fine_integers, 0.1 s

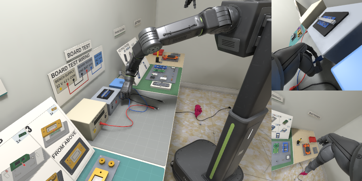R 560 -97 518, 0 0 -100, 100 0 0, 81, tips 13 -10 103, 18 89 104, 3 89 105, -11 90 102, -24 88 86. L 328 567 36, 0 0 -100, 68 -74 0, 3, tips 15 -28 90, 17 -49 92, 5 -38 53, -9 -36 47, -18 -35 43. Base. Camera -430 884 596, 76 -39 -52, -47 -89 -1
56037,-9662,51835,22228,22200,-42,8060,1255,-1028,10331,1775,8899,10427,331,8948,10526,-1054,8990,10218,-2367,8784,8576,32806,56667,3575,-29235,-11416,46,281,1480,-2782,9021,1679,-4869,9211,543,-3776,5257,-892,-3609,4697,-1836,-3498,4297,0,0,0

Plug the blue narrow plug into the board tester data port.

56022,-9658,51842,22236,22208,-40,8060,1253,-1026,10332,1776,8898,10428,330,8947,10526,-1056,8989,10218,-2367,8783,8577,33062,56821,3568,-29236,-11410,30,0,1597,-3832,8523,1702,-3886,8565,544,-3778,5249,-909,-3625,4661,-1799,-3503,4311,-8,7,0
